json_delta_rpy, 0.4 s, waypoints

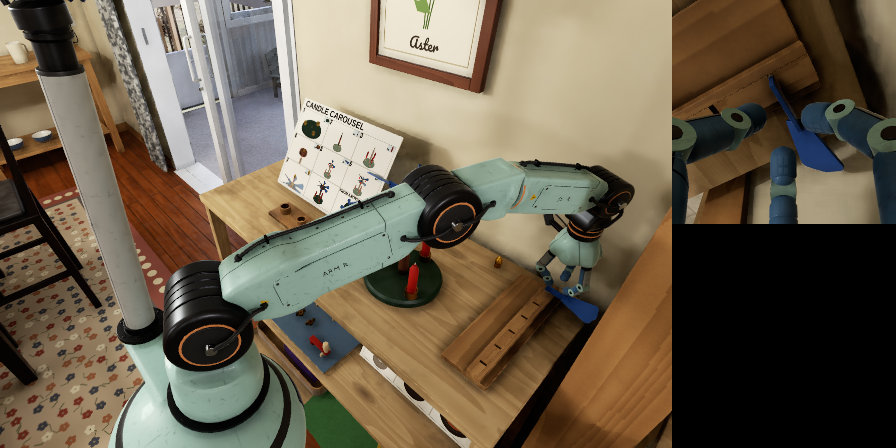R 651 -284 80, 8 -1 -100, 53 -85 5, 27, tips 0 -21 147, 18 11 146, -19 10 147. Base. Camera -120 -402 735, 52 59 -62, 74 -68 -2

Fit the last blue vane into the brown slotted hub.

{"arm": {"position": {"x": 2.2, "y": 0.5, "z": -31.2}, "rotation": {"roll": 0.0, "pitch": -0.5, "yaw": 0.8}, "thumb": {"thumb_x": 0.0, "thumb_y": -0.1, "thumb_z": 0.0}, "index": {"index_x": 0.1, "index_y": 0.0, "index_z": 0.0}, "middle": {"middle_x": -0.1, "middle_y": 0.1, "middle_z": 0.0}}}
